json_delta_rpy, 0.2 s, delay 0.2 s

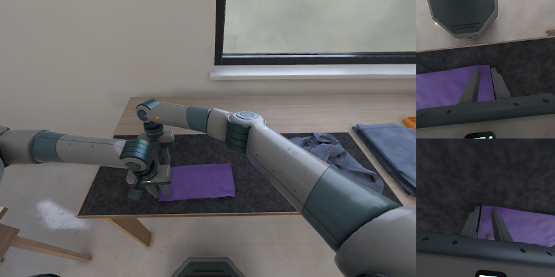R 517 189 18, -32 -6 -95, 7 -100 4, 31. L 405 179 15, 0 -5 -100, -6 100 -5, 30. Base. Head 0 49. Camera 133 2 653, 66 0 -75, 0 -100 0

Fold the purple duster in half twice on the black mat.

{"right": {"position": {"x": 0.1, "y": -1.4, "z": 0.1}, "grip": 0.19}, "left": {"position": {"x": -0.3, "y": -1.4, "z": 0.1}, "grip": 0.15}, "base": {"forward": 0.0, "left": 0.1, "turn_left": 0.0}}
